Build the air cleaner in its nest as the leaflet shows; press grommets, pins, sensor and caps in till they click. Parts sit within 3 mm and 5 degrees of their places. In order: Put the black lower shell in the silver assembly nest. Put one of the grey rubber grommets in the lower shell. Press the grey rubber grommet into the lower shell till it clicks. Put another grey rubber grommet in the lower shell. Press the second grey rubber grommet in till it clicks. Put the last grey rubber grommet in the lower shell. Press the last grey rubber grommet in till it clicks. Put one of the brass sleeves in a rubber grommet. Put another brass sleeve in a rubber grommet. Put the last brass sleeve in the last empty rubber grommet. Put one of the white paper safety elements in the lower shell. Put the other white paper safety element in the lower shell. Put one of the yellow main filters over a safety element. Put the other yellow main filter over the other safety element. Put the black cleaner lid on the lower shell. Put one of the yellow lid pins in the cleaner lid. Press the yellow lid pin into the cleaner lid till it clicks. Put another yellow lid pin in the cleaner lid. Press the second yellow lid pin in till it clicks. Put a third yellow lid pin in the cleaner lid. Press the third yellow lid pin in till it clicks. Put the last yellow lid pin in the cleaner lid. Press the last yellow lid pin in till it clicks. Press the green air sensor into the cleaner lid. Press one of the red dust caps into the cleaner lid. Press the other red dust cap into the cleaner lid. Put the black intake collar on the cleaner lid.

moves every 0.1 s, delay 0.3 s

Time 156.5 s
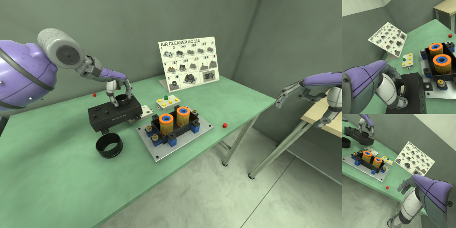C542 R590555310500600500456500590075t515502624i524592625m506591625r490540566e628530224 L461566345500600500454500411044t515485625i524427625m506426626r490458556e399539275 E500541

L549487500e533491523
L550487500
L551487499
L551487499
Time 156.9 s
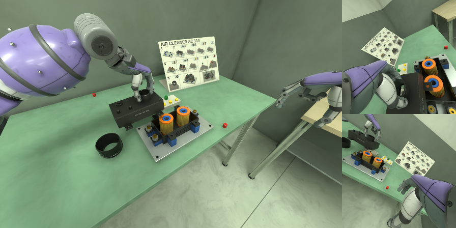C542 R590555310500600500456500590075t515502624i524592625m506591625r490540566e628530224 L483561345500600500455500411044t515485625i524427625m506426626r490458556e413535286 E500541

L548493500
L541505500501499500500
L529514499
L512519499e507507502
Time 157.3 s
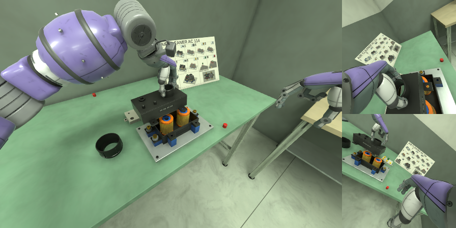C542 R590555310500600500456500590075t515502624i524592625m506591625r490540566e628530224 L505556345500600499455499411044t515485625i524427625m506426626r490458556e430532294 E500541

L502516500e500506500
L499507500e497503499
hold
hold
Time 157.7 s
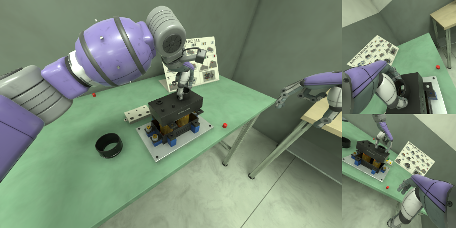C542 R590555310500600500456500590075t515502624i524592625m506591625r490540566e628530224 L515562344500600500455500410044t515485625i524427625m506426626r490458556e436534296 E500541

hold
hold
hold
hold
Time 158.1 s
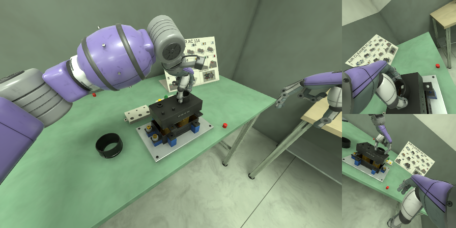C542 R590555310500600500456500590075t515502624i524592625m506591625r490540566e628530224 L515563344500600500455501411044t515485625i524427625m506426626r490458556e435535296 E500541

L501500500500500503500
L501501501500499505500
L502501501500499504500
L502501501500500504500
hold
L500501500
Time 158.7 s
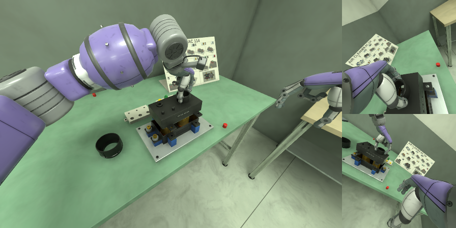C542 R590555310500600500456500590075t515502624i524592625m506591625r490540566e628530224 L515563345496600501456499410044t515485625i524427625m506426626r490458556e438534296 E500541

L500508499
L500516500
L500520500
L500520500
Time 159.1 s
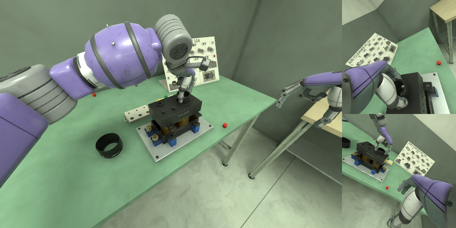C542 R590555310500600500456500590075t515502624i524592625m506591625r490540566e628530224 L515564345493600501456498410044t515485625i524427625m506426626r490458556e438534296 E500541

L500515500t500472494r500499499
L499510500
hold
hold
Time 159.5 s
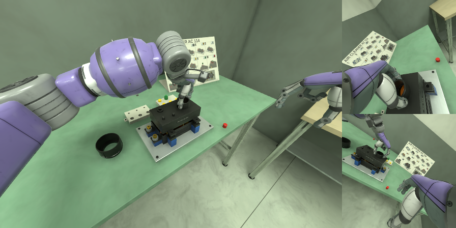C542 R590555310500600500456500590075t515502624i524592625m506591625r490540566e628530224 L515573345493600500456497410044t515485625i524427625m506426626r490458556e438539296 E500541

L500503500
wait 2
Lt500486498i500506499m500507498
Lt501500500i500501500m500501500
Lt500501500i500499500m500499500
Lt500501500i500498500m500498500
Lt500501500i500498500m500498500
R500500500 Lt500502500i500497500m500497500
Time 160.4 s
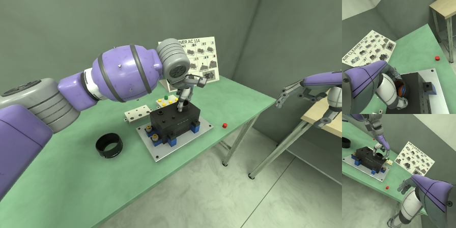C542 R590555310500600500456500590075t515502624i524592625m506591625r490540566e628530224 L515574345493600501456498410046t515487625i524426625m505426626r490457555e438539296 E500541

Lt500507499i500492500m500491499r500502504
Lt500510499i500485500m500487499r500501505
Lt500506500i500484500m501489500r500501506
Li500487499r500501506
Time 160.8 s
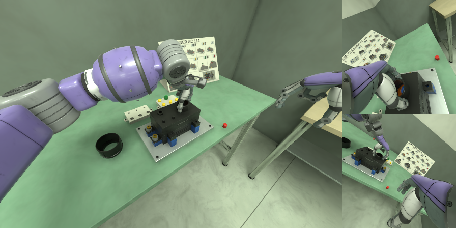C542 R590555310500600500456500590075t515502624i524592625m506591625r490540566e628530224 L515575345493600501456497410051t515489625i524423625m506422626r490457555e438539296 E500541

Li500496500r500501505
Li500503500
Lr500501502
hold
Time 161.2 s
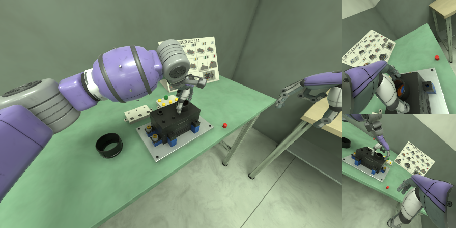C542 R590555310500600500456500590075t515502624i524592625m506591625r490540566e628530224 L515575345493600501456497410073t515497624i524406625m506410626r490459563e438539296 E500541

Lr500500501
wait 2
L500492500
L499484500
L498478502501501500500
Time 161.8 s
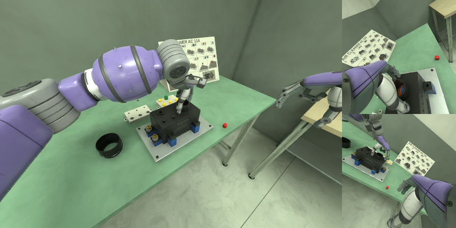C542 R590555310500600500456500590075t515502624i524592625m506591625r490540566e628530224 L515575345493600501456497410071t515496624i524410625m506410626r490460566e438539296 E500541

L497475506503503501500e498485500
L491475516505506503500e497483500
L485478524506509504500e495486499
L483485526506509504500
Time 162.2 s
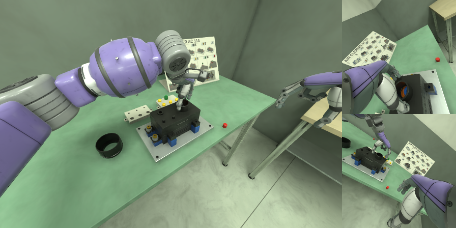C542 R590555310500600500456500590075t515502624i524592625m506591625r490540566e628530224 L514567346493600502455498411071t515496624i524410625m506410626r490460566e438535296 E500541

L485493524507509503500
L490504515505507503500
L496510506503504502500
L499509501502502501500
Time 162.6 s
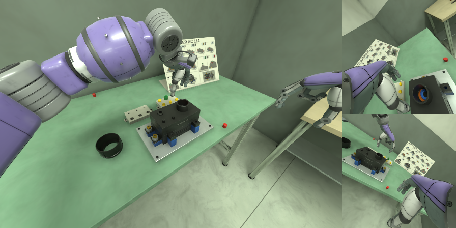C542 R590555310500600500456500590075t515502624i524592625m506591625r490540566e628530224 L508559356488599512444503417071t515496624i524410625m506410626r490460566e435531296 E500541

L500504500
hold
hold
hold
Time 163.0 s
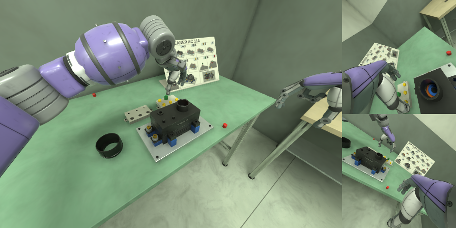C542 R590555310500600500456500590075t515502624i524592625m506591625r490540566e628530224 L506562359487598517439505421071t515496624i524410625m506410626r490460566e434533295 E500541

Lt500501500i499498501m499506498
Lt500506500i496493501m498523490
Lt500512500i494488500m499542469
Lt500514499i493488498m501538456
Lm502521462
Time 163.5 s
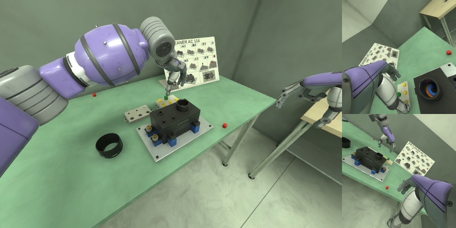C542 R590555310500600500456500590075t515502624i524592625m506591625r490540566e628530224 L506562359487598517439505421070t515498624i522406626m505419623r490460566e434533295 E500541

hold
Lm500500493
hold
L500498500t500493501i500502501
